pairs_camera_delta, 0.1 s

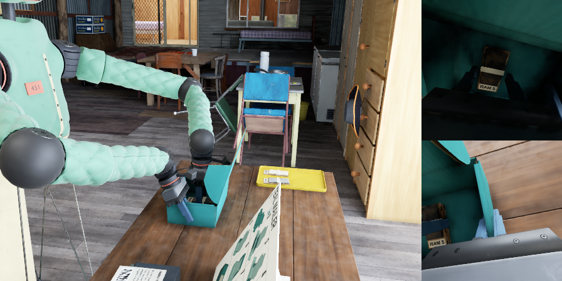R -66 244 1264, 45 88 18, -20 29 -94, 9. L -33 202 1397, -1 95 30, -20 30 -93, 62. Base. Camera 646, 1 -95 -30

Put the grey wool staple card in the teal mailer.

R: position x=+0 y=+4 z=+1 rotation rx=-0.2 ry=-0.1 rz=+0.0 grip=-9 | L: position x=+2 y=-40 z=-12 | base forward=+0 left=+0 turn_left=+0.0
